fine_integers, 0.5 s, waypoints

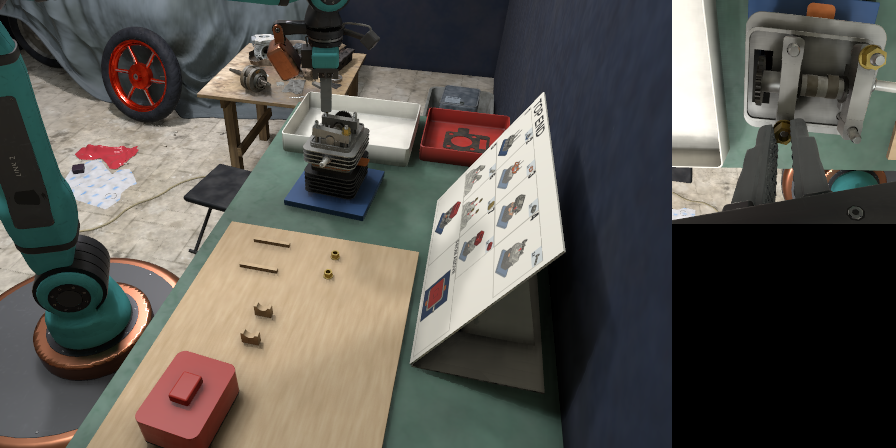R 620 96 968, 0 0 -100, -9 -100 0, 12. Camera 543 -861 1442, 8 77 -63, 100 -10 0
61981,9606,96788,-31373,1449,1,1232

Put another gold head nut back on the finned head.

62055,9609,96090,-31343,1995,16,638
